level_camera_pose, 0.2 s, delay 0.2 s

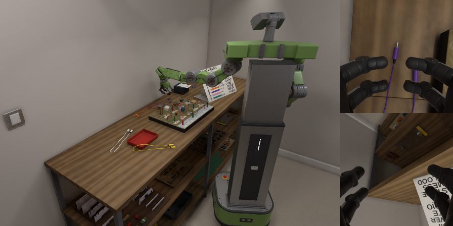R 766 793 1976, -6 82 57, -100 0 -9, 90, tips 18 -53 147, 18 53 147, -18 53 147, -18 -53 147. L -24 846 1998, 21 92 33, 85 -1 -53, 21, tips 18 19 130, 18 -18 130, -18 -18 130, -18 18 130. Base. Camera 921, 0 47 89, 100 0 0
R692698744494582557400500491090t500500500i500500500m500500500r500500500 L494711749521592533585499447021t500500500i500500500m500500500r500500500 B500500500

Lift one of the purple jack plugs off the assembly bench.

R692698744494582557400500491091i500501500m500501500r500499499 L497718756519592534587500451022t500501500i500499500m500499500r500501500
